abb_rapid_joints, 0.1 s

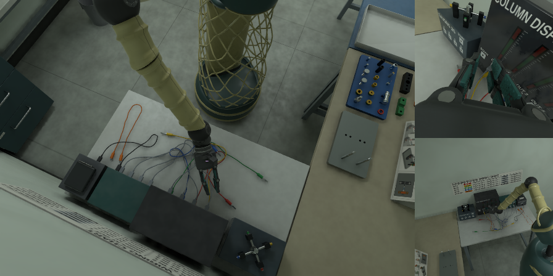R joints 119 48 15 101 -9 36 140, 863 -498 170, 86 -9 -50, -9 -100 1, 27. Torso joints 829. Base. Camera 983 -580 1175, -30 13 -95, 34 94 2
MoveAbsJ [118.9,48.1,14.8,101.5,-9.1,35.9,140.5], vmax, fine, tool0;
g_MoveTo 27.1;
Set_torso [828.5];
Set_base [0.0,0.0,0.0];

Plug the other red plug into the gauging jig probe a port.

MoveAbsJ [117.5,48.9,17.5,98.5,-14.5,27.8,140.7], vmax, fine, tool0;
